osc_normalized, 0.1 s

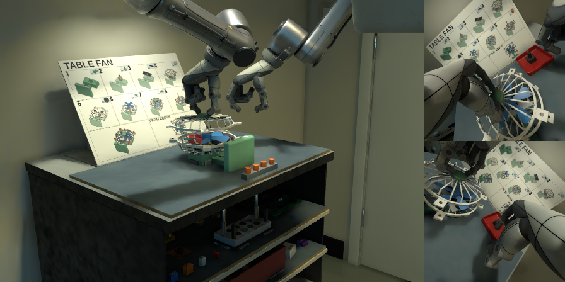R 647 -196 113, 0 1 -100, 79 61 1, 22, tips 15 24 122, 17 78 123, 7 47 80, -11 44 71. L 626 -19 133, 0 1 -100, -99 -14 0, 14, tips 16 -29 122, 18 -72 124, 7 -48 68, -11 -46 60. Camera -245 675 346, 75 -62 -25, -64 -77 -2

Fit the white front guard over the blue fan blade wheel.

[0.000, 0.000, 0.000, 0.000, 0.000, 0.000, 0.56, 0.000, 0.000, 0.000, 0.000, 0.000, 0.000, 0.000, 0.000, 0.000, 0.000, 0.000, 0.000, 0.004, -0.008, -0.005, 0.000, 0.000, 0.000, 1.00, 0.000, 0.019, 0.006, -0.001, -0.019, 0.006, 0.000, 0.000, 0.000, 0.000, 0.000, 0.000]
